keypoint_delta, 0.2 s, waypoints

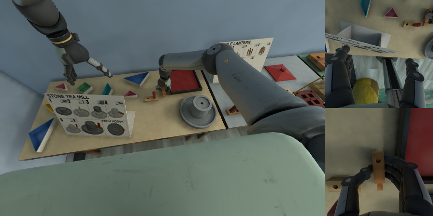R 7 713 554, -5 99 16, 97 1 22, 20, tips 0 -20 145, 23 19 146, 0 19 146, -23 18 146. L -302 357 345, 0 100 0, 99 0 14, 126, tips 0 76 145, 23 -74 147, 0 -74 147, -23 -74 147. Base. Camera 1547, 0 88 48, 100 0 0

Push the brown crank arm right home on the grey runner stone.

R500472500514500504486500497t500519492i500489496m500489496r500490497 L500500500 B500500500
